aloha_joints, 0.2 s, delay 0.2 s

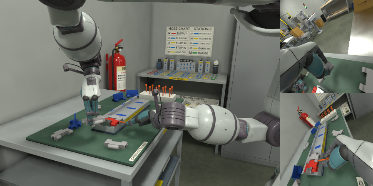R joints 15 -1 -59 103 -56 -85 155, 518 192 58, 82 41 -41, 34 -91 -24, 1, tips 21 42 153, 24 72 155, 9 56 78. L joints 105 48 -122 94 102 -96 -163, 561 365 110, 0 0 -100, 90 -44 0, 9, tips 21 -37 153, 23 -77 155, 9 -55 79. Torso joints 552. Base. Camera -131 793 424, 68 -69 -25, -71 -71 2
[1.824, 0.834, -2.136, 1.646, 1.789, -1.669, -2.843, 0.07, 0.021, -0.037, 0.153, 0.023, -0.077, 0.155, 0.009, -0.055, 0.079, 0.259, -0.024, -1.038, 1.792, -0.971, -1.476, 2.711, 0.01, 0.021, 0.042, 0.153, 0.024, 0.072, 0.155, 0.009, 0.056, 0.078, 0.552, 0.000, 0.000, 0.000]

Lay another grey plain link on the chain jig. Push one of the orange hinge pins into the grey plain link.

[1.824, 0.834, -2.136, 1.647, 1.789, -1.669, -2.843, 0.00, 0.022, -0.046, 0.151, 0.024, -0.068, 0.153, 0.009, -0.055, 0.079, 0.242, -0.013, -1.045, 1.812, -0.981, -1.480, 2.712, 0.10, 0.021, 0.035, 0.153, 0.023, 0.080, 0.155, 0.009, 0.054, 0.086, 0.552, 0.000, 0.000, 0.000]
